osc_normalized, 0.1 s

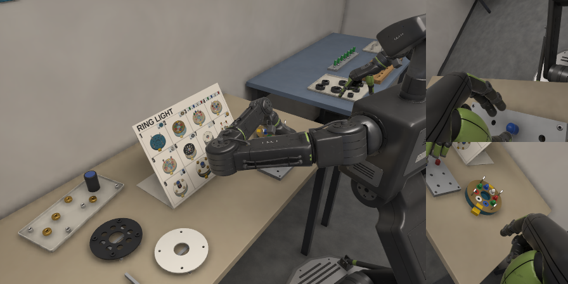R 328 -231 1040, 0 2 -100, 71 71 1, 72, tips 15 -12 123, 15 105 124, 7 44 75, -10 40 66, -21 39 60. L 318 130 899, 0 0 -100, 50 86 0, 28, tips 15 -25 124, 24 -68 125, 6 -69 125, -10 -40 66, -22 -39 60. Base. Camera -367 868 1614, 71 -44 -55, -54 -84 -2

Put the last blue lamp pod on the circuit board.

[0.000, 0.000, 0.000, 0.000, 0.000, 0.000, -0.49, 0.000, 0.000, 0.000, 0.000, 0.000, 0.000, 0.000, 0.000, 0.000, 0.000, 0.000, 0.000, 0.000, 0.000, 0.000, 0.000, 0.001, -0.009, 0.000, 0.000, 0.000, 0.42, 0.000, 0.000, 0.000, 0.000, 0.000, 0.000, 0.000, 0.000, 0.000, 0.000, 0.000, 0.000, 0.000, 0.000, 0.000, 0.000, 0.000, 0.000]
